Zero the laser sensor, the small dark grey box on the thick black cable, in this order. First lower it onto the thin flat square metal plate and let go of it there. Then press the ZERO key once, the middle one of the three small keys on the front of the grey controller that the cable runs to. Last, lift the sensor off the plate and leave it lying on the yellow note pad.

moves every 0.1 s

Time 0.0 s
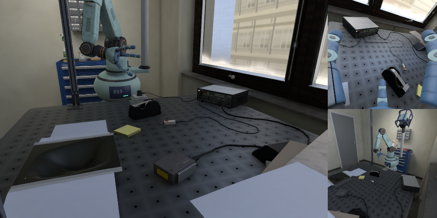C518 R462528530597520487484515402142t500418647i571541647m429541647e413432561

hold
R502499498
R504498494501500501500
R509496486502500502500
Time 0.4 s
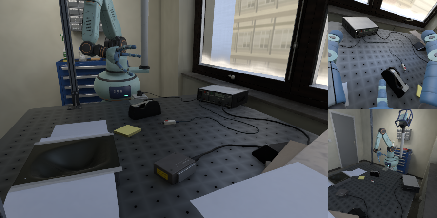C518 R463527528597521487484516403142t500418647i571541647m429541647e413432562

R514493479504500504500
R520490471505501505500
R525486464506502506500
R529484459507503507500
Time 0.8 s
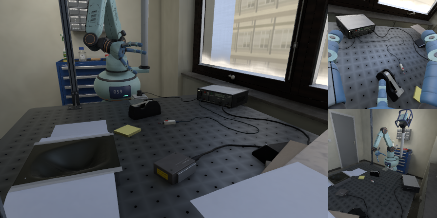C518 R471524517595528489482521404142t500418647i571541647m429541647e419429565

R531482457507505507500
R533481456507507508500
R533481457506509509500
R533481457506511509500
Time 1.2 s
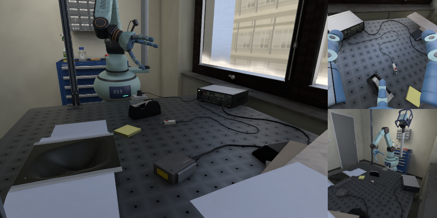C518 R486515496589543483469528409142t500418647i571541647m429541647e426428568

R532482458506513508500
R531483458505514508500
R531483458503515508500
R531483459502517507500
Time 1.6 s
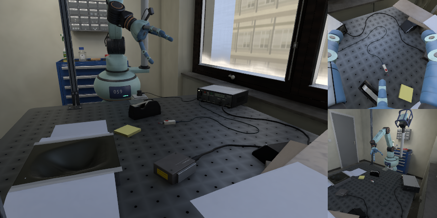C518 R500509477578555470448529420142t500418647i571541647m429541647e432429568

R530484460501518505500
R529484461499519503500
R528485462498519502500
R528486463496519500500
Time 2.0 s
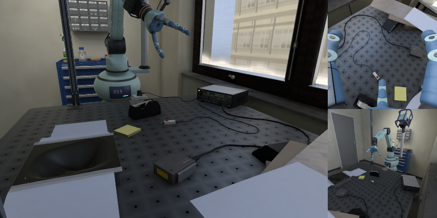C518 R512502460565558450427526436142t500418647i571541647m429541647e439432566

R528486463494519497500
R527486464493517495500
R526487465493516494500
R526487465492515492500
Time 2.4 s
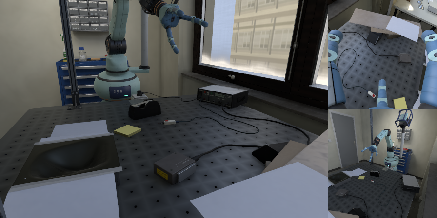C518 R524496445554548431416527453142t500418647i571541647m429541647e447438560

R526488465490514491500
R525489467490512490500
R523489470491509490500
R522489470490508489500
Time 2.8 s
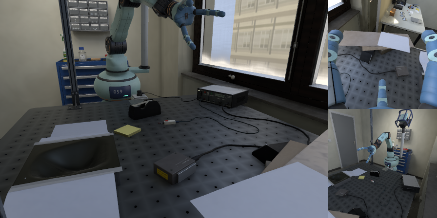C518 R533491431548531418414534463142t500418647i571541647m429541647e456448554

R524489468489507487500
R525490468488505487500
R522492471488504487500
R519493475489503488500
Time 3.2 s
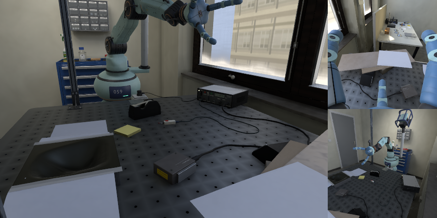C518 R543486418545509411419545463142t500418647i571541647m429541647e465464546

R514495481491502490500
R510497486492501492500
R506498491494500495500
R503500495497500497500
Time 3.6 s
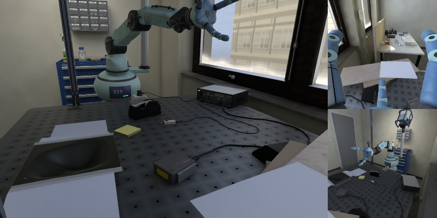C518 R547484413545496411423550460142t500418647i571541647m429541647e469479541

hold
hold
R501501499499500500500
hold
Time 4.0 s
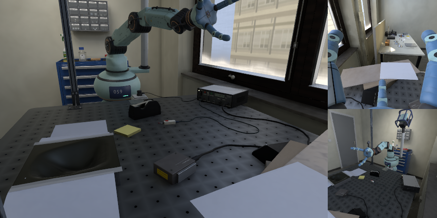C518 R548484413544495410424550459142t500418647i571541647m429541647e470481540

R500500500
hold
hold
R500501500
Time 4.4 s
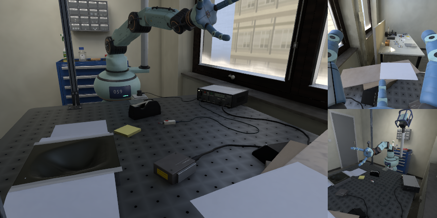C518 R547484413544495411424550459142t500418647i571541647m429541647e470481540

R500505500e500506500
R500509500e500514500
R500514501e500522501
R500515501500500500500e500528501
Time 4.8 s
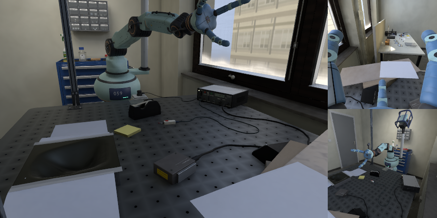C518 R547488413544495410423550459142t500418647i571541647m429541647e470486540

R500520500e500533501
R500523500e500533501
R500524500e500532501
R500521500e501532500
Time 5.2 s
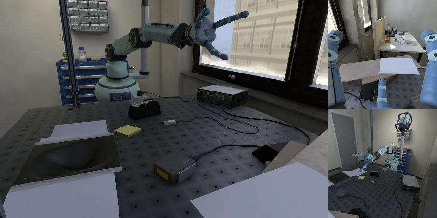C518 R547499413544495410423550460142t500418647i571541647m429541647e470500541

R500520500e501536500
R500519500e502540499
R500522500e503545499
R500522500e502544498
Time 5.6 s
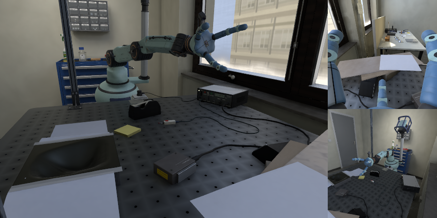C518 R547508413544495410423550460142t500418647i571541647m429541647e471516540

R500522500e501537499
R500522500e501528499
R500523500e500521500
R500523499e499514500
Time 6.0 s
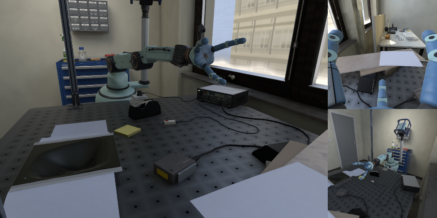C518 R548518413544495410423550460142t500418647i571541647m429541647e471529540

R500524499e499508500
R500525499e498504500
R500523500e498502500
R500523500e498505500
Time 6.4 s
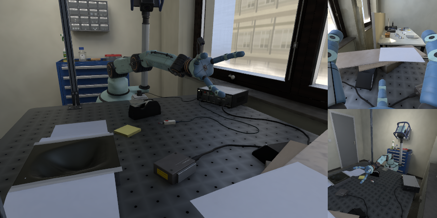C518 R548528412544495410423550459142t500418647i571541647m429541647e470532540

R500523500e499508499
R500522499e498509499
R500520500e499508499
R500519500e499507499
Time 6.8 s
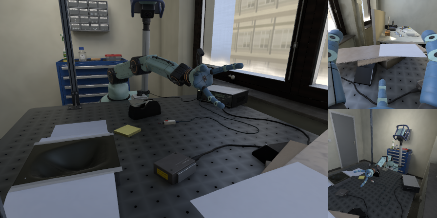C518 R548537412544495411424550459142t500418647i571541647m429541647e470536540

R500519500e499508499
R499516500e499507499
R499519500e499508499
R500517500e498508500
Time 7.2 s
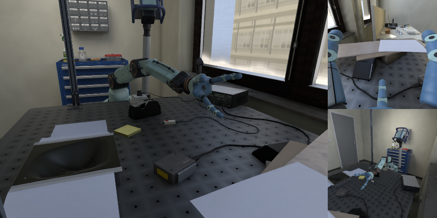C518 R548545412544495411424550459142t500418647i571541647m429541647e469539539

R500516501e499507499
R499516501e499507499
R499513501e499508500
R500510500e500507500
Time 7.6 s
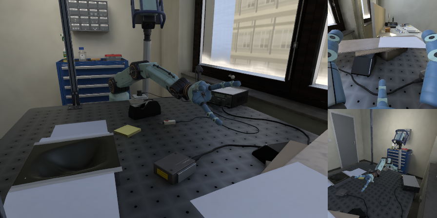C518 R548552413544495411424550459142t500418647i571541647m429541647e469542539

R500506500e500504500
hold
hold
R500501500
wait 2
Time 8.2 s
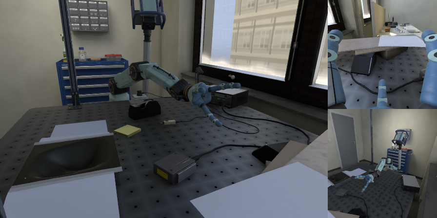C518 R547553413544495411424550459142t500418647i571541647m429541647e469543539

Rm489507494
Rm485509491
hold
hold
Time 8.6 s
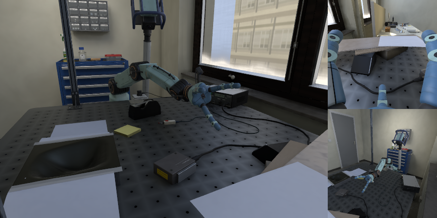C518 R547553413544495411424550459142t500418647i571541647m417548640e469543539

hold
hold
hold
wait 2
R502503498499500500500
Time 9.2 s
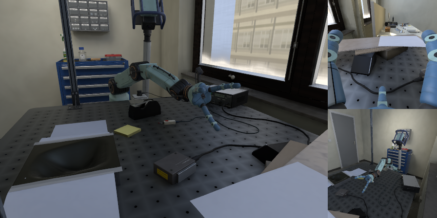C518 R548553413544495411424550459142t500418647i571541647m414550638e469543539

R503507495498500499500
R506513491498500499500
R508516489497500498500
R507518490497500498500
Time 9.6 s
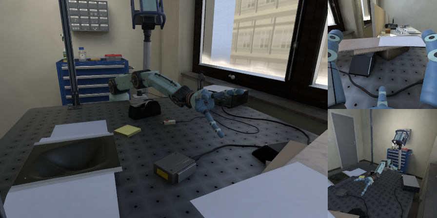C518 R550557410544492411424550458142t500418647i571541647m414550638e472554536

R505517493497500499500
R503515496497500499500
R502514498
R501512499
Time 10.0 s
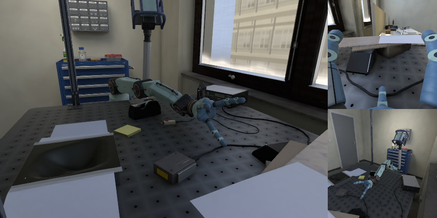C518 R551564407544488411425550456142t500418647i571541647m414550638e474568534

R500508500
R500506500501500501500
R500505500503500502500
R499503502507500503500
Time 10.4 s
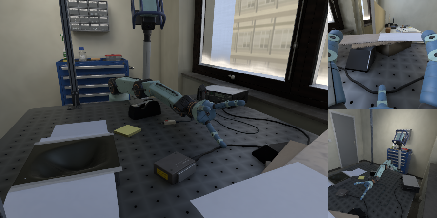C518 R551567407544491411424550458142t500418647i571541647m418547641e474567534

R497502505510500504500
R494500509511500505500
R493501512511500506500
R494500511509500504500
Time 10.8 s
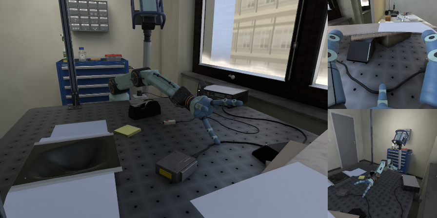C518 R549567411544505410421550464142t500418647i571541647m420547641e471552537

R496501508507500503500
R497501505
hold
hold
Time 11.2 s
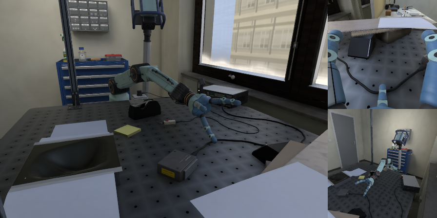C518 R548567413544512411420549467142t500418647i571541647m419548641e470546538

R500501500
hold
hold
R498501502501500500500
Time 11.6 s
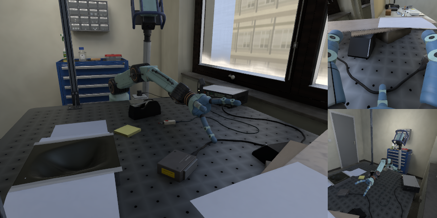C518 R548567413544512411420549467142t500418647i571541647m419547641e470546538

R496501505502500500500
R493501511503500501500
R490501516503500502500
R488501520504500502500
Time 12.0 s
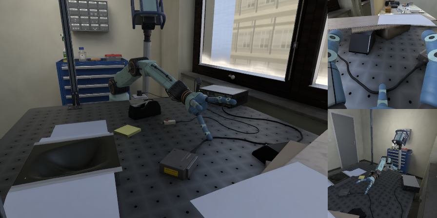C518 R545567418544515411419549468142t500418647i571541647m419547641e467538541

R486501522505500502500
R484501524505500502500
R483501524505500502500
R483501524505500502500
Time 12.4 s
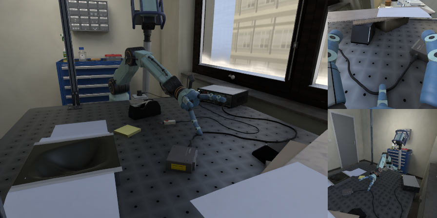C518 R539568427544521413418549471142t500418647i571541647m419547641e462524547

R482502524505500502500
R482502523504500502500m492504494
R482502522504500502500m488506491
R484502520504500502500m488506490
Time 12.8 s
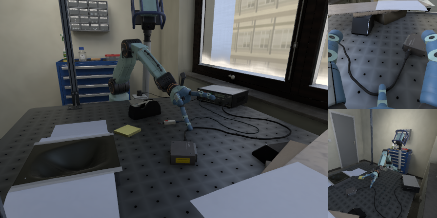C518 R530568438543527414417548473142t500418647i571541647m418547641e456514553

R485502517504500502500m488506490
R489503512m488507490
R493503508502501501500m486509488
R497503504m487510488
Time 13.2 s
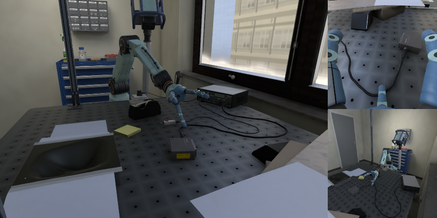C518 R526568443542530414416548475142t500418647i571541647m417547639e453508557

R499503501m487511488
hold
Rm488511488
Rt500506500i495497500m511494505
R500501498t500512500i490494500m522487507
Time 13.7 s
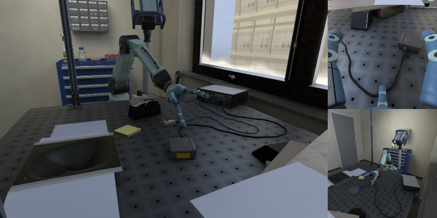C518 R526568443542531415416548476142t500420647i569540647m419547640e452508558

R501496496i490494500m522487507
R502489494499500501500t500507500i492495500m517490504
R503486492499500502500t500505500i497498500m507496501
R502488488498500505500t500504500i497499500m504498500
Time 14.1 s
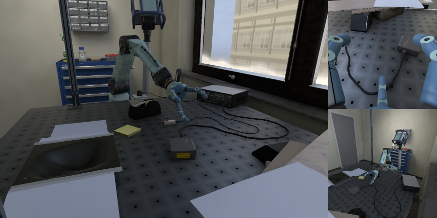C518 R527565441542531414415546475119t500432647i558533647m442534647e453509557

R500491486496500508500t500500501i497498500m504498500
R497496484494500511500t500506502i482490501m518489501
R495499483493501514500t500501500i499500500m501499500
R494502482493501516500t500511499i488493500m511493500
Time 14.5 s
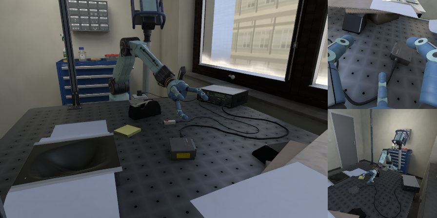C518 R525563434536530412409530473101t500436648i548528648m452528648e454512554

R494503483494501516500t500498498i508505499m491505499
R494503483494502516500
R494503483494502516500
R494503483495502517500t500498500i504502499
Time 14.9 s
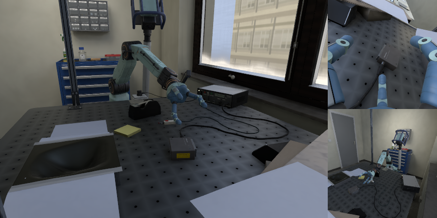C518 R523564427528530409404508473111t500436646i554532647m446531647e457517550

R494503482495502517500
R495503483496502517500
R494503483497502517500
R494502483497502517500
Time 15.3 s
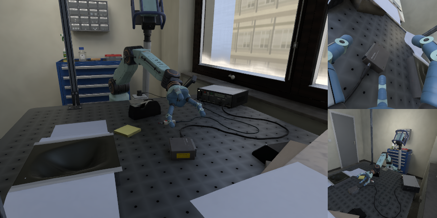C518 R520565419517530406405479476115t500434647i557533647m444532647e460524546

R494503482498501517500
R495503484499501515500
R495503487499501513500
R497502491499500510500
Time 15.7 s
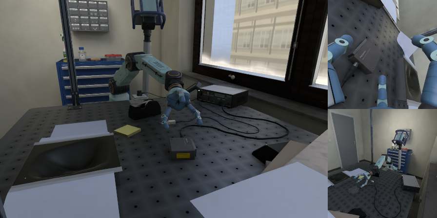C518 R517567412508531405412458478115t500434647i557533647m444532647e463532542

R498501494499500506500
R499500497
hold
hold
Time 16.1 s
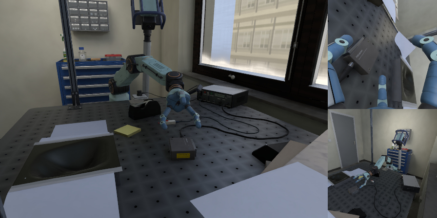C518 R517567410507531405414453479115t500434647i557533647m444532647e464534541

hold
R500503497
R500507493
R499512488500500501500
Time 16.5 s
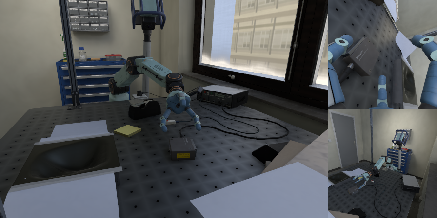C518 R517569408507531405415453479115t500434647i557533647m444532647e464536540

R499516484
R499519483
R500518484
R500515488
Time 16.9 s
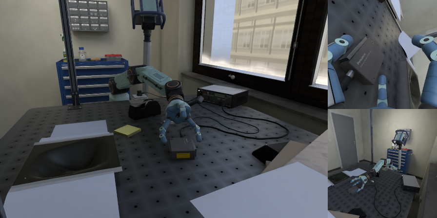C518 R516577401507531405415452478115t500434647i557533647m444532647e466548535

R500513492
R500508496
R500505498
hold
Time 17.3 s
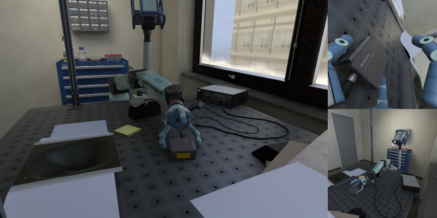C518 R516580400507531405415452479115t500434647i557533647m444532647e467554533

hold
R500500500
hold
Rt500513500m509495500
Rt500515500m514492500
hold
